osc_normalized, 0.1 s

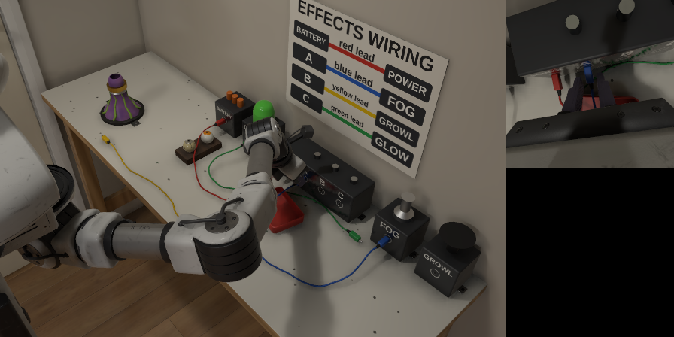R 808 -69 65, 50 0 -87, 0 -100 0, 24. Base. Camera 130 -705 923, 48 57 -67, 76 -65 -1

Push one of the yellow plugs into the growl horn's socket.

[-0.119, -0.022, 0.046, -0.012, -0.005, -0.147, 0.48, 0.000, 0.000, 0.000]
